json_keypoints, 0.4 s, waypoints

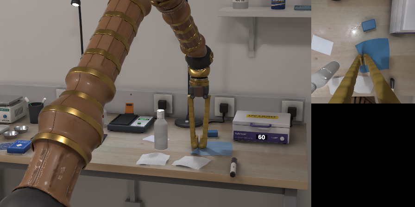R 818 611 22, 1 0 -100, 79 -61 0, 2. Camera -209 -875 654, 48 84 -26, 87 -50 -1
{"arm": {"points": [817.7, 611.1, 141.6, 809.8, 617.9, 21.6, 827.0, 604.5, 21.7]}}

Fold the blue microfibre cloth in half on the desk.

{"arm": {"points": [828.6, 603.0, 149.7, 811.2, 616.1, 31.1, 831.1, 600.4, 29.1]}}
